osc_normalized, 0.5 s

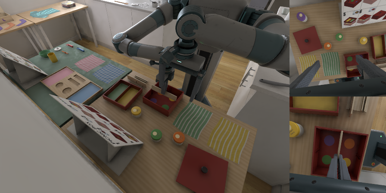R 477 -49 85, 0 0 -100, -100 -1 0, 4. L 638 90 315, 0 0 -100, 0 -100 0, 128. Base. Camera 1022 235 722, -52 -42 -75, -61 79 -3

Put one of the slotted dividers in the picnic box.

[0.003, -0.001, -0.074, 0.000, 0.000, 0.000, 0.94, 0.000, 0.000, 0.000, 0.000, 0.000, 0.000, -1.00, 0.000, 0.000, 0.000]
